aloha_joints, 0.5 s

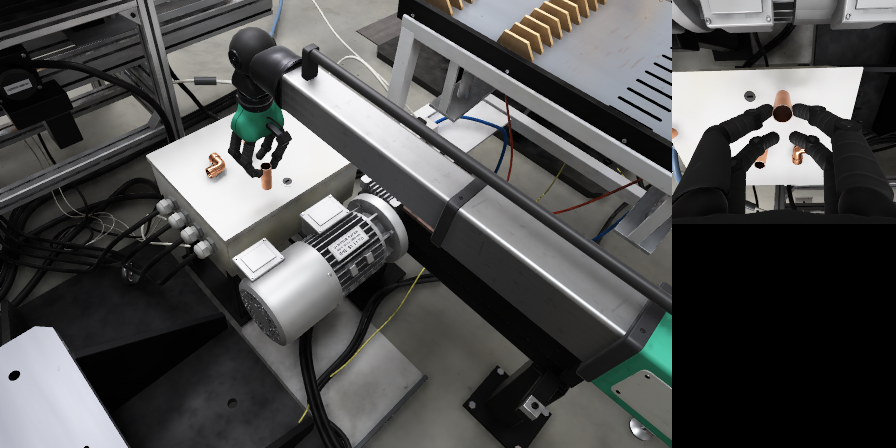R joints -1 194 282 0 -90 -89, 1006 12 90, 0 0 -100, 0 100 0, 19, tips 18 -18 146, 18 16 146, -18 14 145, -18 -14 145. Torso joints 426. Camera 473 386 759, 39 -46 -80, -68 -73 9
[-0.012, 0.194, 0.282, 0.000, -1.569, -1.557, 0.15, 0.018, -0.018, 0.146, 0.018, 0.016, 0.146, -0.018, 0.014, 0.145, -0.018, -0.014, 0.145, 0.426]

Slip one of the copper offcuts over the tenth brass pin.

[-0.012, 0.194, 0.282, 0.000, -1.569, -1.557, 0.02, 0.018, -0.012, 0.145, 0.018, 0.007, 0.143, -0.018, 0.008, 0.143, -0.018, -0.008, 0.143, 0.483]
